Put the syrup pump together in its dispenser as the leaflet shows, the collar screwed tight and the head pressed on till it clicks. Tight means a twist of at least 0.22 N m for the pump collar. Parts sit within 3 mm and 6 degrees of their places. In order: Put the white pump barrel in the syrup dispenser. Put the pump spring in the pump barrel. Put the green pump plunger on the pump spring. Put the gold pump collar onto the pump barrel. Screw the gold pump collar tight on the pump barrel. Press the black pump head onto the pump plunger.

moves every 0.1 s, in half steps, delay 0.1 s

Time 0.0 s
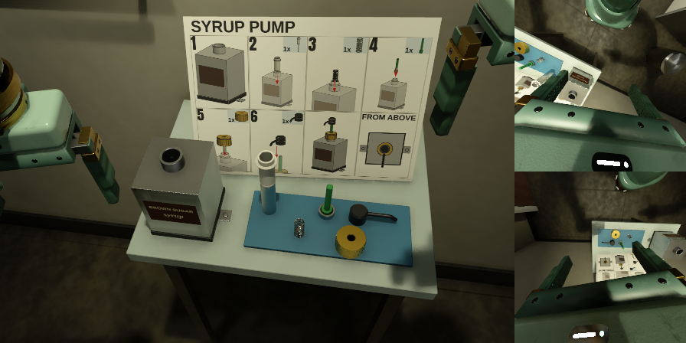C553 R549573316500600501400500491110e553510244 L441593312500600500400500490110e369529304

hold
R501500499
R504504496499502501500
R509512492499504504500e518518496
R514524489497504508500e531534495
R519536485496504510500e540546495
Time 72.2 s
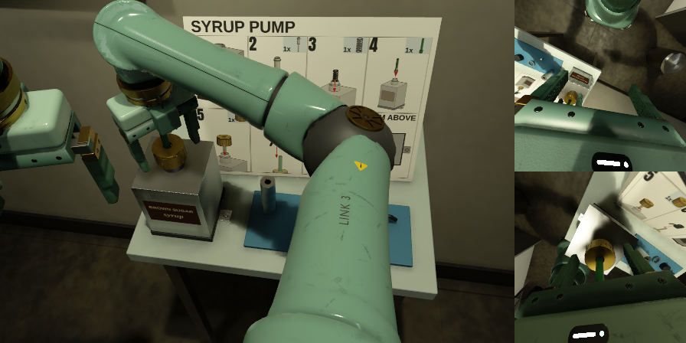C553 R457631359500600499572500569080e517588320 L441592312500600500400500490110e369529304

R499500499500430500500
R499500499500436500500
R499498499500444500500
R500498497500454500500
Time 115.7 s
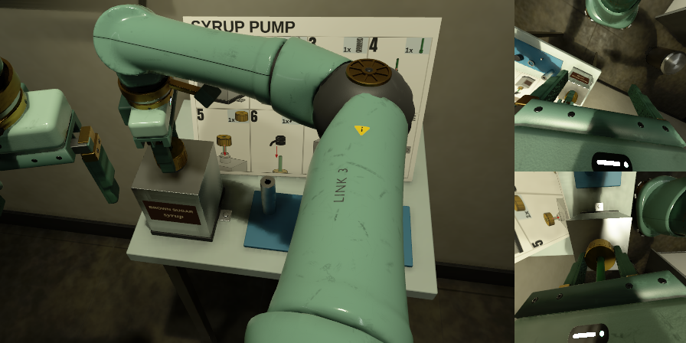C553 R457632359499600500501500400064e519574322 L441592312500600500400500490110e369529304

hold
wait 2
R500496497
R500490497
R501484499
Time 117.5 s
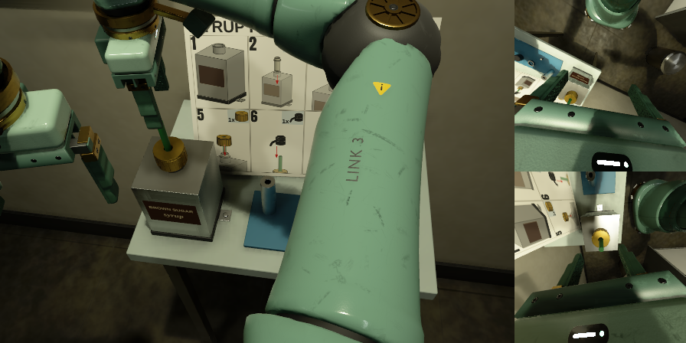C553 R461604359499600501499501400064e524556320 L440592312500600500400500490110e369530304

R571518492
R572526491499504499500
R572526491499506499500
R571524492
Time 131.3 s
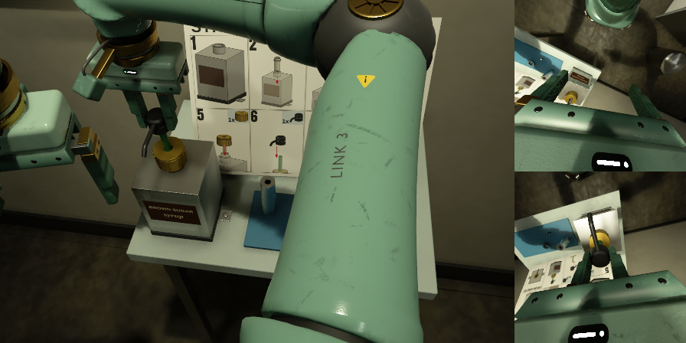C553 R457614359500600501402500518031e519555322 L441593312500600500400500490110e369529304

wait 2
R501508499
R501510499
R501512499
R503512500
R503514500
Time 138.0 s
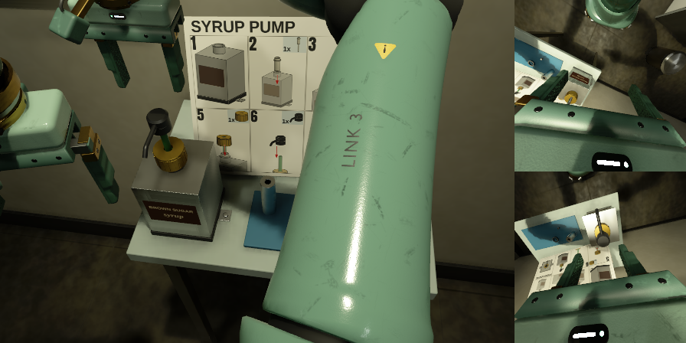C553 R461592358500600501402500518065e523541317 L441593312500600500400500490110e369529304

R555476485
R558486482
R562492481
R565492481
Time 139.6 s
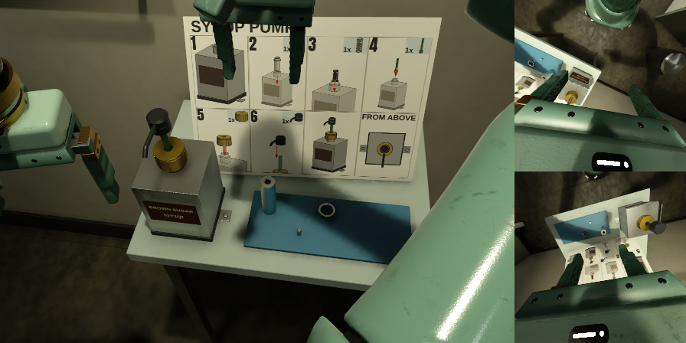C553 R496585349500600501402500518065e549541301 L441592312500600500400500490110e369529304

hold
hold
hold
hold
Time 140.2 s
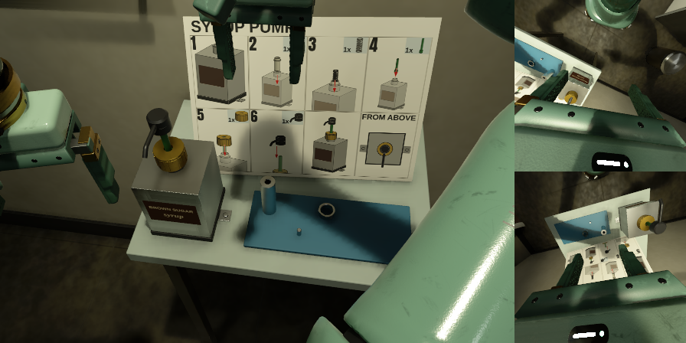C553 R496585349500600501402500518065e549541301 L441592312500600500400500490110e369529304

done
